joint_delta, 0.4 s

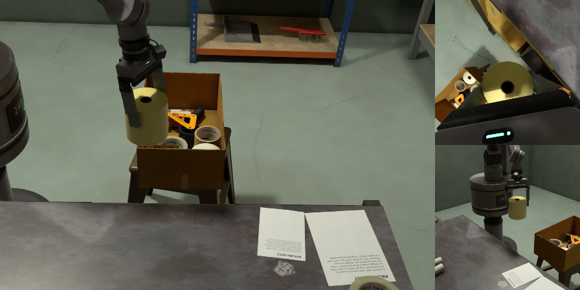R joints 20 35 92 -16 51 -2, 540 -196 911, 15 -8 -99, -51 -86 0, 103. Torso joints 65. Camera 629 -1285 1697, 6 77 -63, 100 -3 5

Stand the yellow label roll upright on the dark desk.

R599544410498549422490
